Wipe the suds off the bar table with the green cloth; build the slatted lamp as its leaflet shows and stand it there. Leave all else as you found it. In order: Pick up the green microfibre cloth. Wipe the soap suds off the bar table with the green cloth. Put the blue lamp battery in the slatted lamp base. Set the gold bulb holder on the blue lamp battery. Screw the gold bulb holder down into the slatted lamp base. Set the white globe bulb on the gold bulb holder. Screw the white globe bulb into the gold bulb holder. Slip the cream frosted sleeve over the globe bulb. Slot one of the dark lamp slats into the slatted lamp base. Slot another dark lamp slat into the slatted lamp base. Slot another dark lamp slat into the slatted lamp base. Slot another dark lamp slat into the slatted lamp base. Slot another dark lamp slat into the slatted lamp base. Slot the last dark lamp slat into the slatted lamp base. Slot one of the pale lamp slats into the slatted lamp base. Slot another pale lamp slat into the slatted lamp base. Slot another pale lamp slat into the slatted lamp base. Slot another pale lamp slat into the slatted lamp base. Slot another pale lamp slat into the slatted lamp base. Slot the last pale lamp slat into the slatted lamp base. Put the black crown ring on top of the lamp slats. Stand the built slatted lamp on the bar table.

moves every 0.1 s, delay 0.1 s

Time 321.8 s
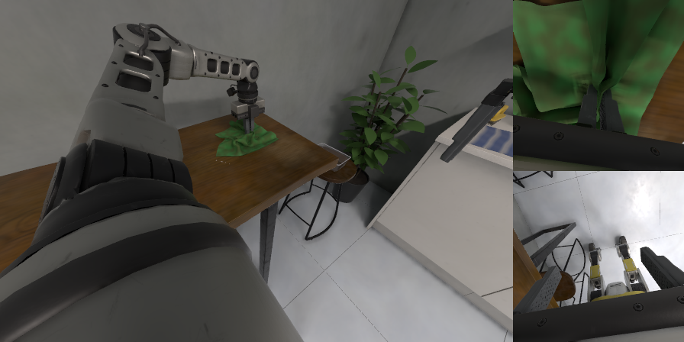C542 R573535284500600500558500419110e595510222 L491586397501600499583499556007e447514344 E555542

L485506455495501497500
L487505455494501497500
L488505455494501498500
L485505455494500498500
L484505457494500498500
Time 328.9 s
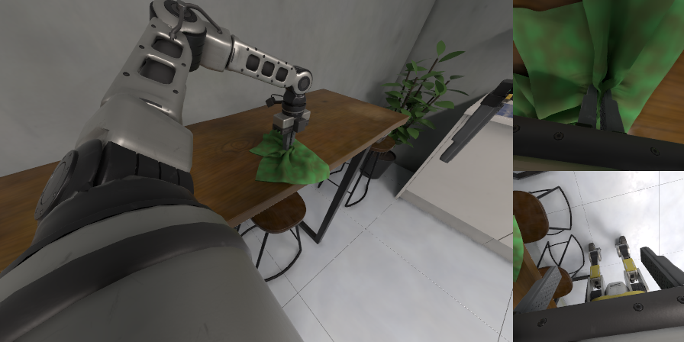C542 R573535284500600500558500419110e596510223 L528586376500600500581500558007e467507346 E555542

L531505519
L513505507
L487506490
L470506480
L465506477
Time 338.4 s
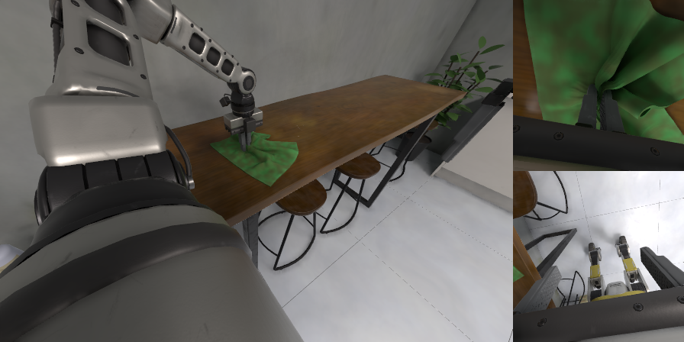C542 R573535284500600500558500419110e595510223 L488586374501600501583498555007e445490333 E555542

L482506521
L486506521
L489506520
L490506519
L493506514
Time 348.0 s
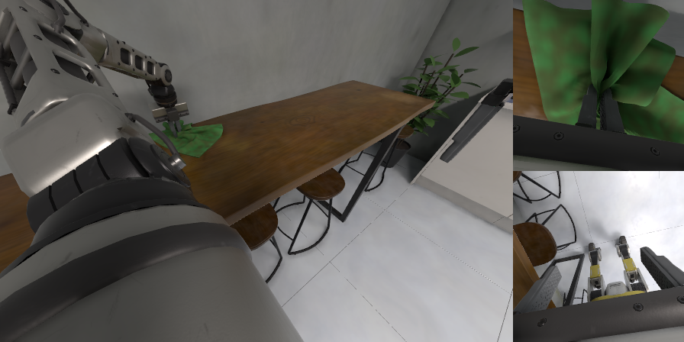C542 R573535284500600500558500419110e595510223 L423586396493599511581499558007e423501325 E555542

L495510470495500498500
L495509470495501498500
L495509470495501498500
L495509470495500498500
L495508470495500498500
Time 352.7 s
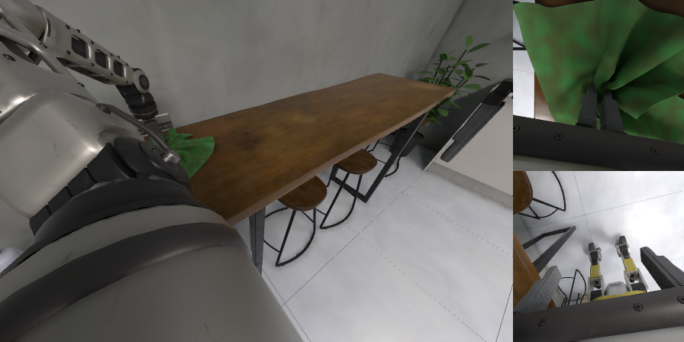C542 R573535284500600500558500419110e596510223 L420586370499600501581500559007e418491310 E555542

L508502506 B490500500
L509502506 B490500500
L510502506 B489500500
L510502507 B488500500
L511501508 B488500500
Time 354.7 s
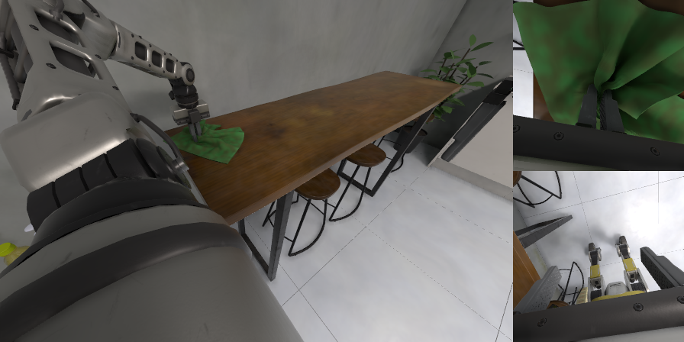C542 R573535284500600500558500419110e596510223 L445585389499600501581500559007e427498327 E555542

L515502510 B483500500
L515502510 B484500500
L514501510 B484500500
L514501510 B484500500
L513502509 B484500500
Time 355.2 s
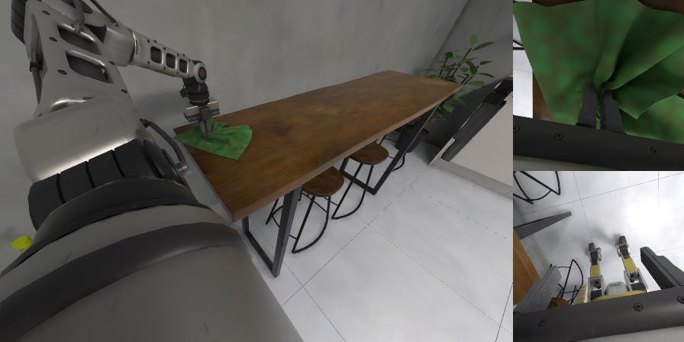C542 R573535284500600500558500419110e595510222 L454585395499600501581500559007e430504332 E555542

L513502508 B485500500
L512501508 B486500500
L512502508 B487500500
L511502508 B487500500
L511501507 B487500500
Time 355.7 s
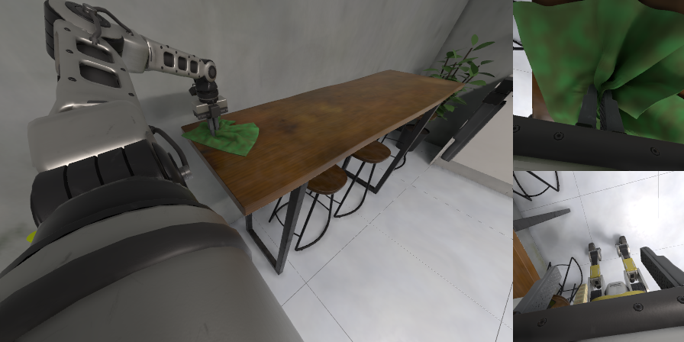C542 R573535284500600500558500419110e596510223 L460585399500600501581500559007e432508335 E555542

L510501507 B488500500
L509502506 B489500500
L508502506 B490500500
L508501505 B491500500
L507502505 B492500500
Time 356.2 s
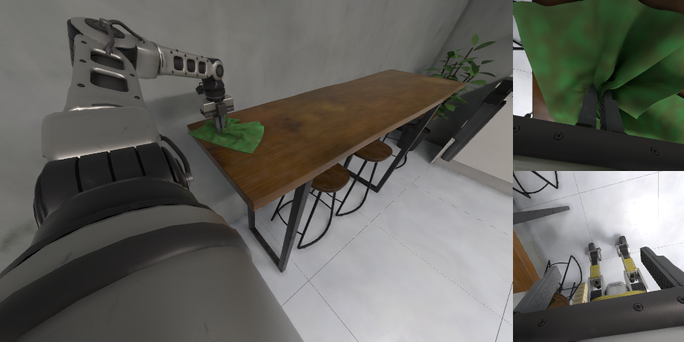C542 R573535284500600500558500419110e596510223 L464585402500600501581500559007e435512338 E555542

L506502504 B493500500
L505501504 B494500500
L505502503 B495500500
L504502502 B495500500
L503501502 B496500499
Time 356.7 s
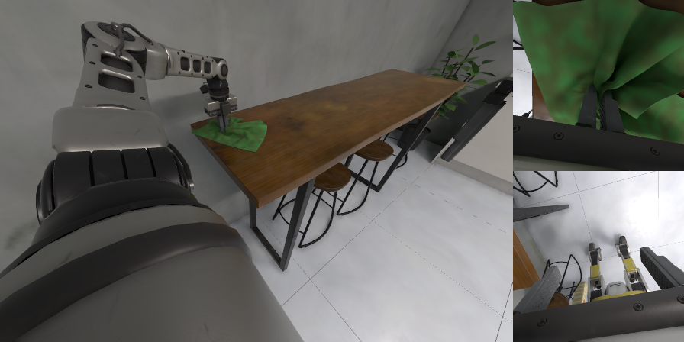C542 R573535284500600500558500419110e595510222 L467586404500600501581500559007e438513340 E555542

hold
L501502501
hold
hold
hold
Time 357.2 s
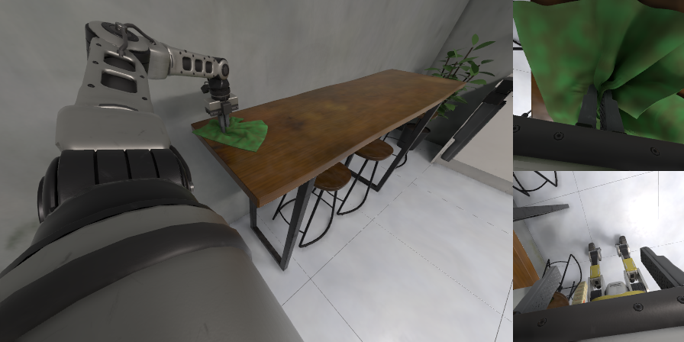C542 R573535284500600500558500419110e595510223 L468585405500600501581500559007e438513341 E555542

L505501497
L515502491
L523503486
L527503483
L527503482
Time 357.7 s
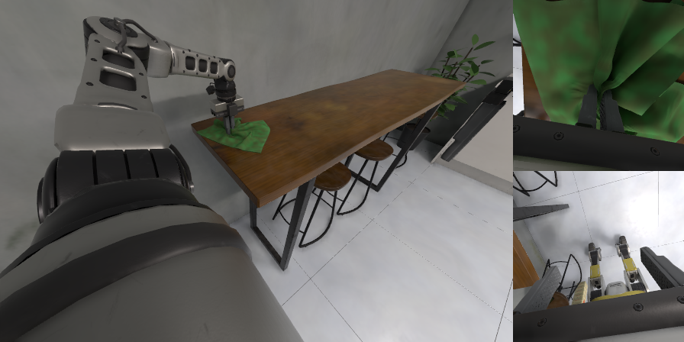C542 R573535284500600500558500419110e595510223 L475586401499600501581500559007e439512341 E555542

L527503483499500499500
L527503483
L527503482
L526503481
L525503481
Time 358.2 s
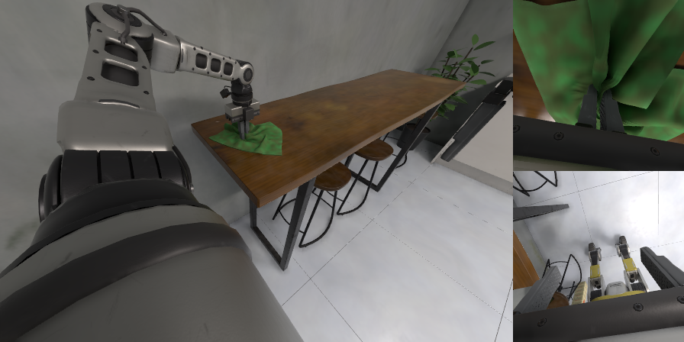C542 R573535284500600500558500419110e595510223 L489586392500600501581499559007e442508341 E555542

L525503481
L525503480499500500500
L524503480
L524503480
L524503480
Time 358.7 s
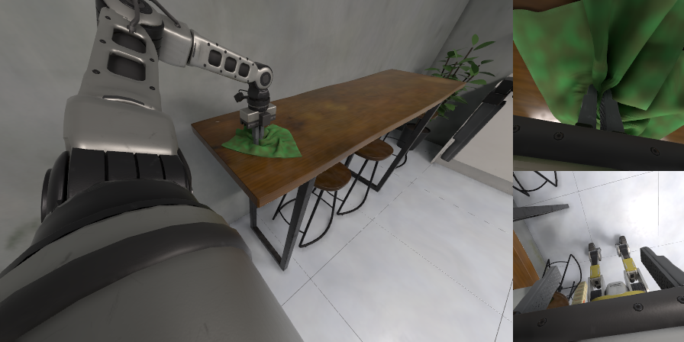C542 R573535284500600500558500419110e595510223 L503586381500600501581500559007e449503342 E555542

L524503480
L524503480
L524503479
L520503483
L511503491
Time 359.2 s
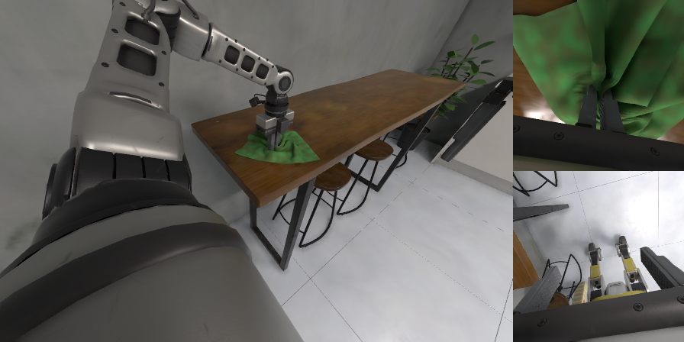C542 R573535284500600500558500419110e595510223 L514586372500600501581500559007e456500342 E555542

hold
hold
hold
L498503500
L490504506
L480504513500500501500
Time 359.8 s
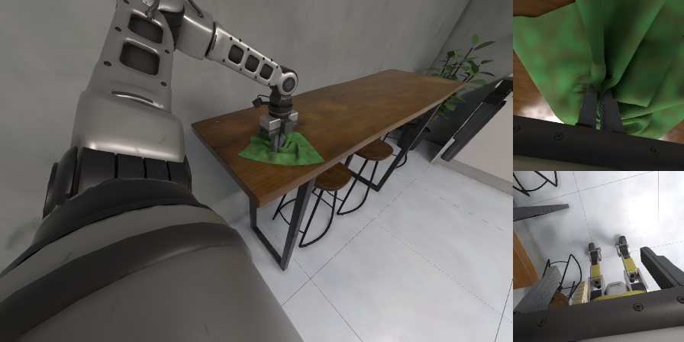C542 R573535284500600500558500419110e595510223 L516586371500600501581499559007e458499342 E555542

L473505517501500502500
L472505518502500502500
L472505518
L472505518501500502500
L472505518502500502500
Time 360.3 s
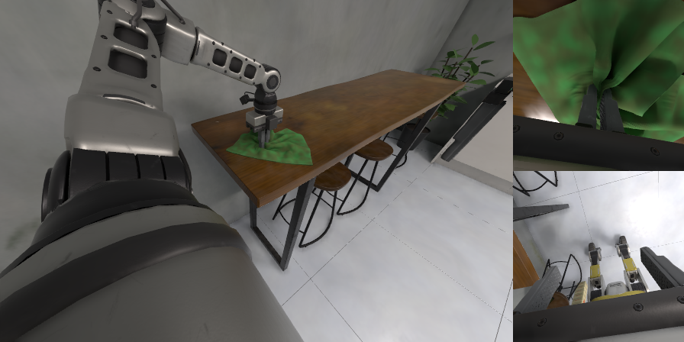C542 R573535284500600500558500419110e595510223 L503586380499600503581499559007e447503341 E555542

L472505518502500503500
L472504518
L472504518501500502500
L472504518502500502500
L472504518502500503500
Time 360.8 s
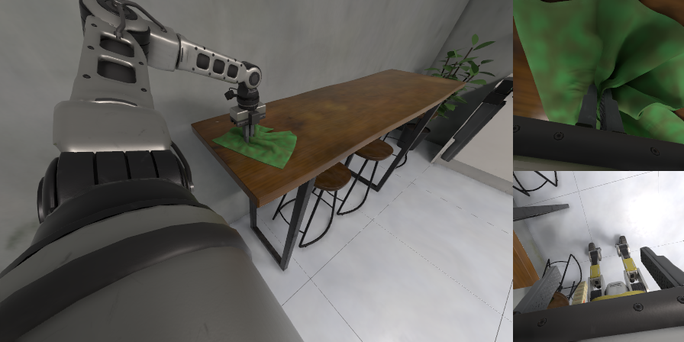C542 R573535284500600500558500419110e595510223 L490586388497600505581499559007e441507340 E555542

L472504518
L472504518501500502500
L473503518502500502500
L473503517502500502500
L473503517501500502500
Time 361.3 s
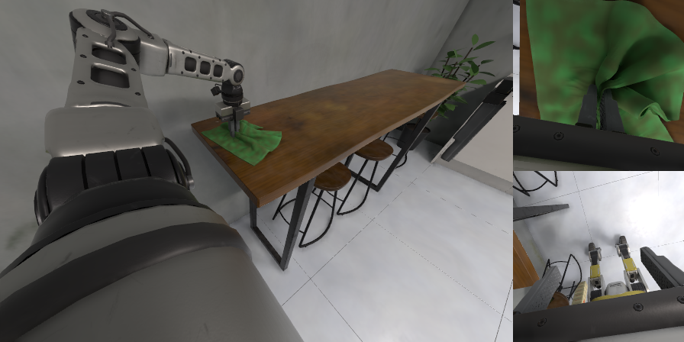C542 R573535284500600500558500419110e595510223 L477585398495599509581499559007e436510339 E555542

L473503518502500503500
L473503520504500504500
L474502522505500505500
L475501524506500505500
L475501524507500505500
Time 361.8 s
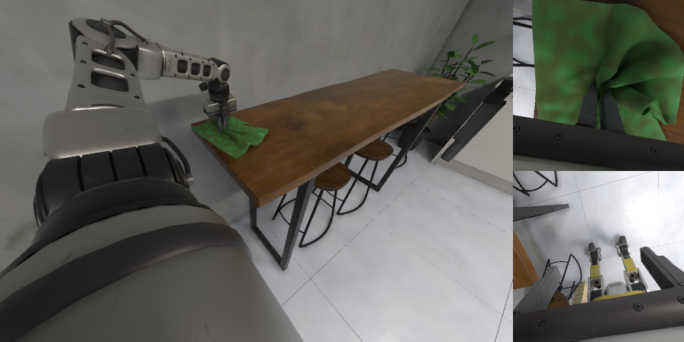C542 R573535284500600500558500419110e595510223 L463585408490599514581500559007e435513339 E555542

L475500523507500505500
L476499523506500505500
L482498525505500505500
L490498526505500504500
L503499522504500503500
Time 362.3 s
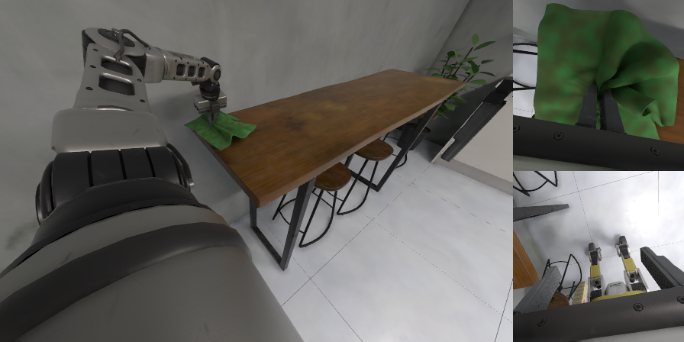C542 R573535284500600500558500419110e595510222 L451585420482595524580500559007e437516340 E555542

L513501516503500502500
L517503514503500502500
L517504514503500502500
L517505515503501501500
L517506512502501501500
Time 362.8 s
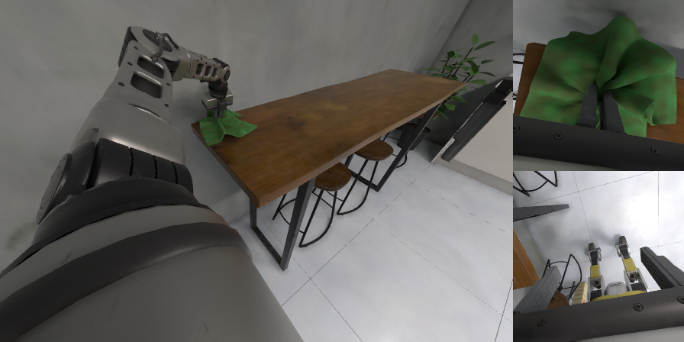C542 R573535284500600500558500419110e595510223 L456585430477593530580500560007e450516346 E555542

L513506497500500500500
L508507481497500498500
L505510474494500496500
L504511473492500495500
L505512472491500495500
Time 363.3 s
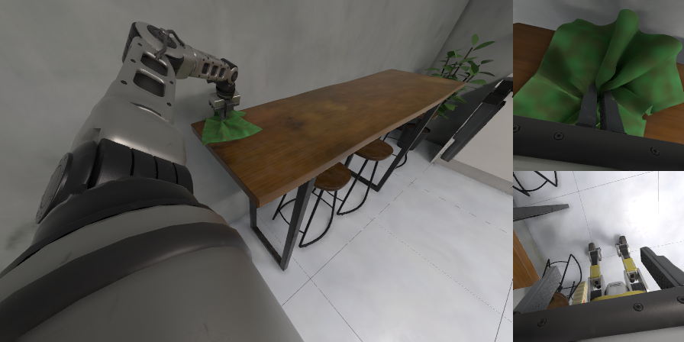C542 R573535284500600500558500419110e595510223 L463585426480594529581499559007e448514345 E555542

L505513472491499495500
L504513471491499496500
L504513470491500496500
L505513470490500495500
L506512471491500495500
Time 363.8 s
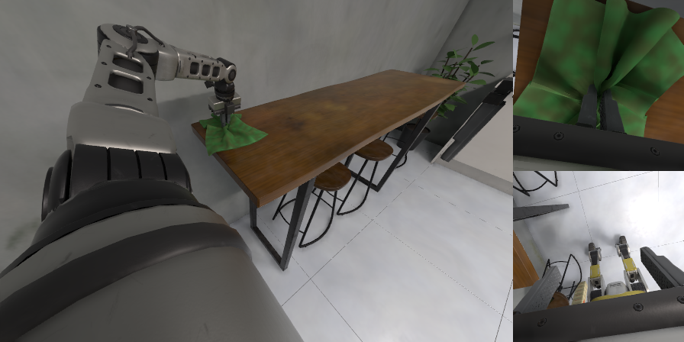C542 R573535284500600500558500419110e595510223 L467585414488597519581499559007e440515342 E555542

L513512472493500497500
L520511474494500498500
L523511475
L524511476496500499500
L524511476496500499500
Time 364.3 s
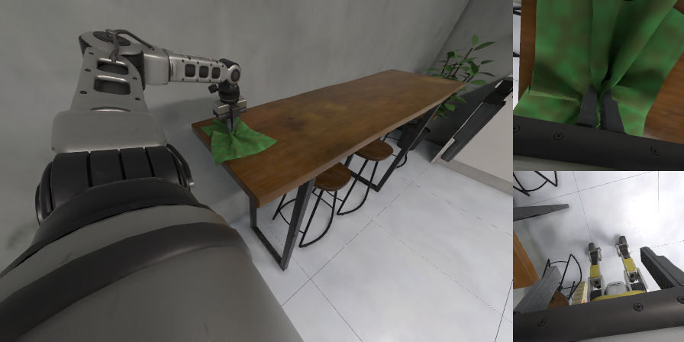C542 R573535284500600500558500419110e595510223 L476585401493599511580499559007e436515340 E555542

L524510476496500498500
L524510477496500498500
L524509477
L524509476496500499500
L523509477496500498500
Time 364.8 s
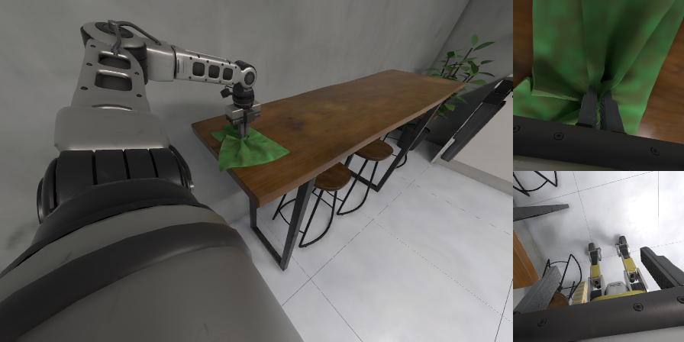C542 R573535284500600500558500419110e595510223 L490586390495600507580499559007e440512341 E555542

L523508477
L524508477497500499500
L524507477497500499500
L524507477497501498500
L523507478497501498500
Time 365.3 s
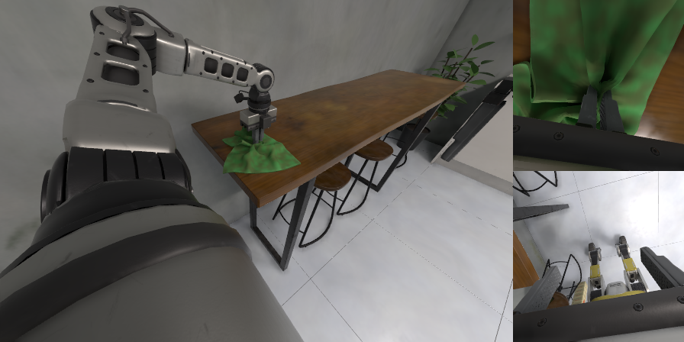C542 R573535284500600500558500419110e595510223 L503586379498600504580499559007e446508342 E555542

L523506478497500499500
L523506478497500499500
L522506479497500498500
L513505486
L504505494
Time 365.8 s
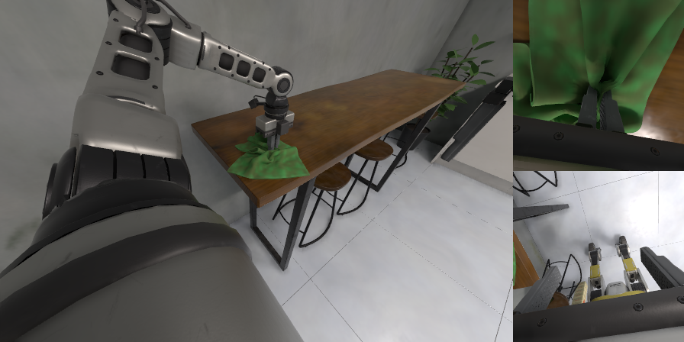C542 R573535284500600500558500419110e595510223 L514586369500600501581499559007e452504343 E555542

hold
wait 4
L500505499499499500500
L500504500499496500500
L501503501499493500500
L502503502499490501500
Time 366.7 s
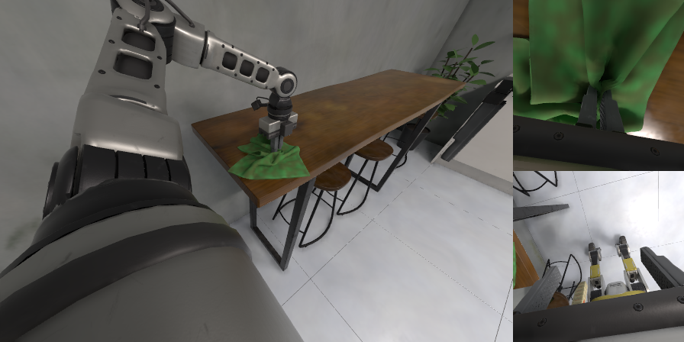C542 R573535284500600500558500419110e596510223 L516586368501600500578499562007e454504343 E555542

L503502503500488501500
L503502504500488500500
L503502504500488500500
L503502504500487500500
L503502504500487500500
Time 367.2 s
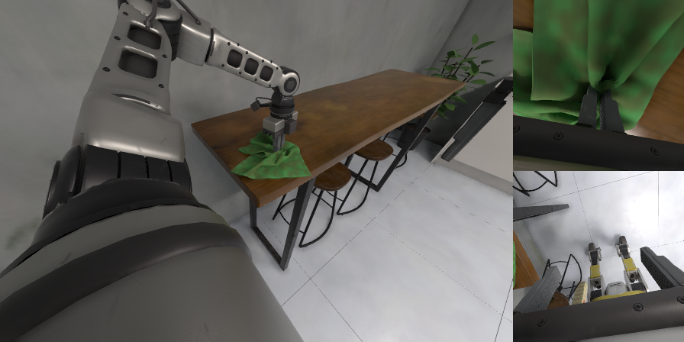C542 R573535284500600500558500419110e595510223 L517586369500600499565500576007e457502343 E555542

L502502504500487500500
L502502505500487500500
L502502505500487500500
L502502504501488500500
L502502503501491500500
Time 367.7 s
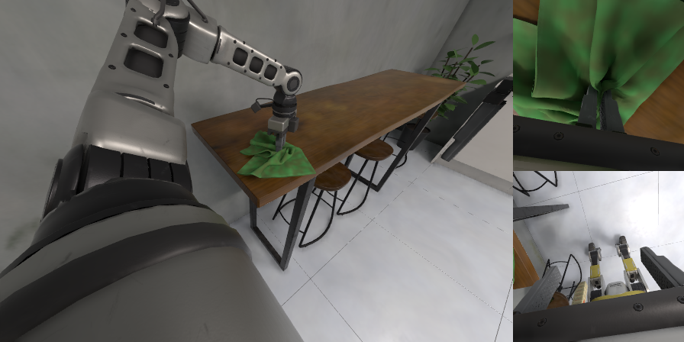C542 R573535284500600500558500419110e595510223 L519586371501600499544500590007e460501343 E555542

L501502502500494500500
hold
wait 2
L500500500
hold
hold
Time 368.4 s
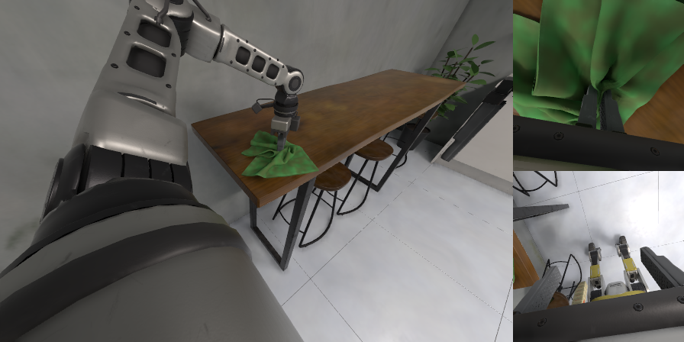C542 R573535284500600500558500419110e595510222 L520585372500600500537500593007e461501343 E555542

hold
L500501501500500500515
hold
L500501500500500500528
hold
L499501500500500500527
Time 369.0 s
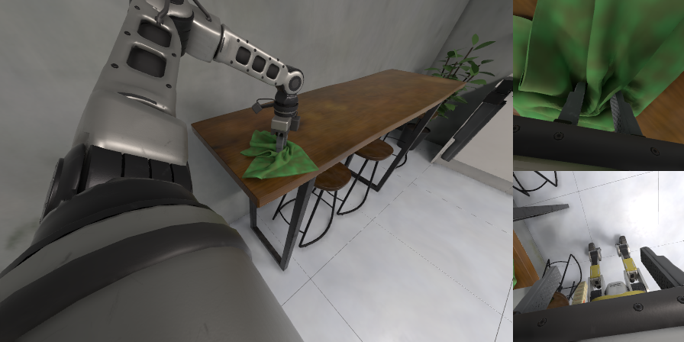C542 R573535284500600500558500419110e595510222 L520586372501600500538500593050e461501343 E555542

hold
L500501500500500500522
hold
hold
hold
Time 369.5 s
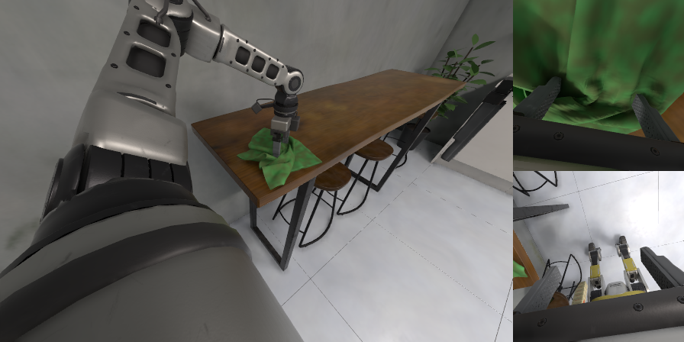C542 R573535284500600500558500419110e595510222 L520586372501600500538500593099e461501343 E555542

hold
hold
L500491501500499500500
L499481501
L499468501
L500462501
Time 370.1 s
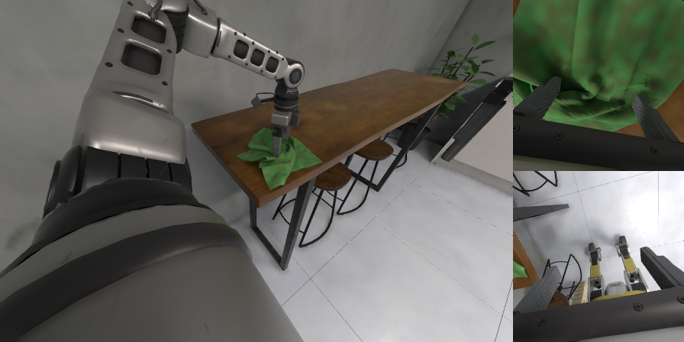C542 R573535284500600500558500419110e595510222 L520580372500600500537500593099e460499342 E555542

L501467498501505500500
L500479495501511500505
L500486492500515501500
L501489492500516501500
L502490491500517500500
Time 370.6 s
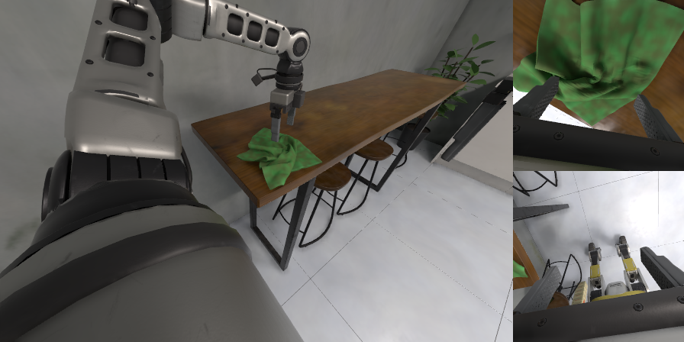C542 R573535284500600500558500419110e595510222 L520566369500600501555499584104e456495339 E555542

L502490491500517500500
L501490492500516500500
L501490492499516500500
L501490492499517500500
L501490492500517500500
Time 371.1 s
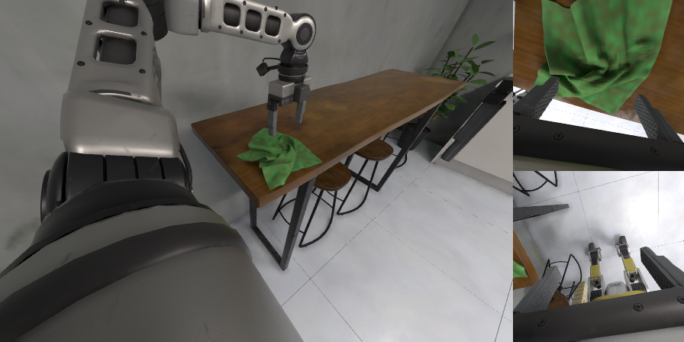C542 R573535284500600500558500419110e595510222 L521561365501600500576499565104e454495339 E555542

L501490492500516500500
L500491492500516501504
L500490493500516500500
L500489492500516500500
L500490491500517500500
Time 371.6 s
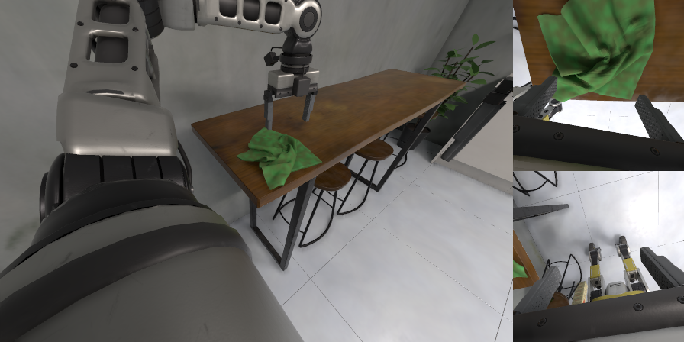C542 R573535284500600500558500419110e595510222 L521554360501600500594499535108e452494338 E555542

L501491491500517500500
L502490492500516500500
L502490492500516500500
L501490491500517501500
L501490491500517501500
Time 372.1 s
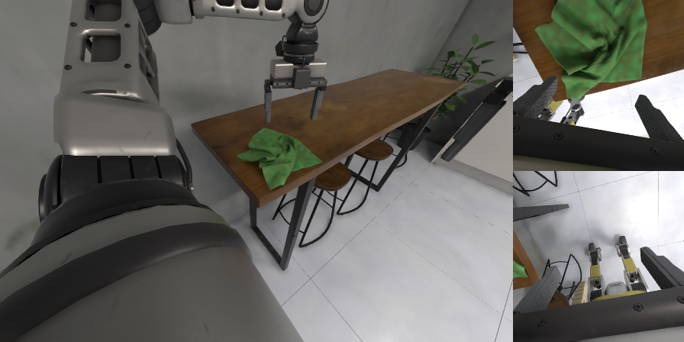C542 R573535284500600500558500419110e595510222 L522550356501600500600499507108e452493337 E555542

L501490491500516500500
L501490492499515500500
L501492494499513500500
L501494496500510500500
hold
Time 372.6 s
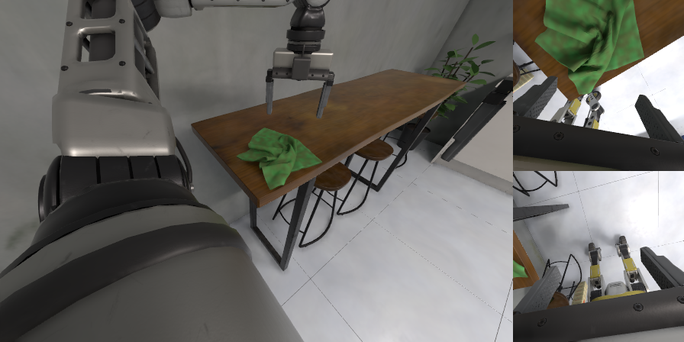C542 R573535284500600500558500419110e595510222 L522544352500600500598500478108e452492336 E555542

hold
L500500500
hold
E498500
E483500
E455499
E421497
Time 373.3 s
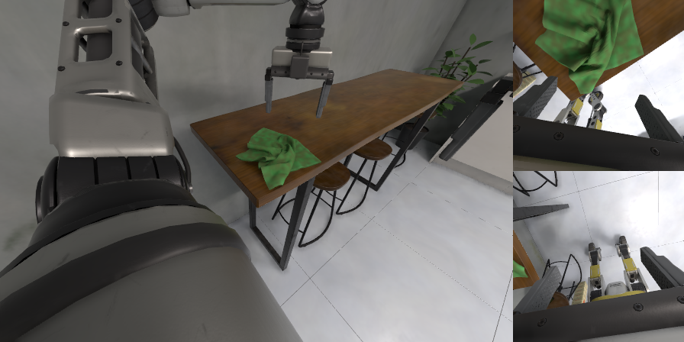C542 R571535287500600500561500421110e596510226 L518544352500600500598500481108e448492334 E553542

E390496
E371495
E365495
E374495
E396496
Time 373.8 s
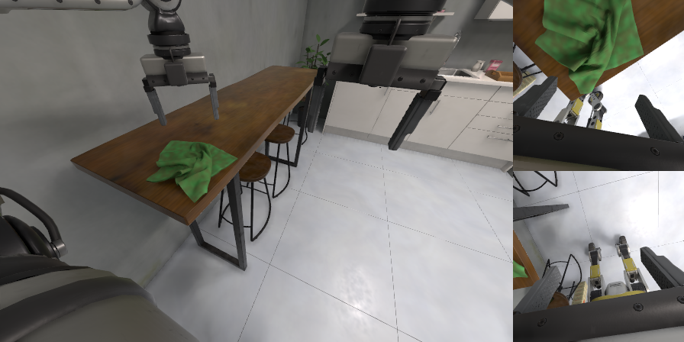C541 R531535314500600500593500463110e583510275 L452545344500600500594500534108e401492292 E522541

E430498
hold
hold
hold
hold
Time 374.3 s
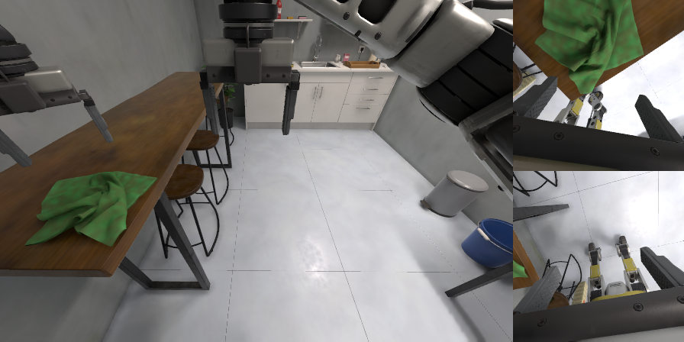C540 R496535319500600500600500501110e560510302 L412545317500600500575500567108e384493250 E500540

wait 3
B500500499
B500500495
B500500491
B500500486
B500500481
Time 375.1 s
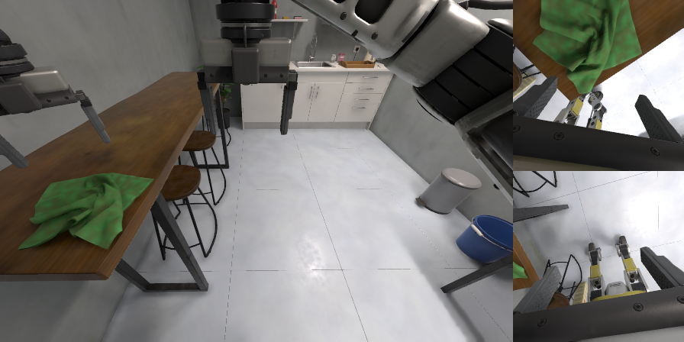C540 R496535319500600500600500501110e560510303 L412545317500600500574500567108e384493250 E500540

B500500476
R501500500 B500500472
B500500468
L501500500 B500500463
B500500459
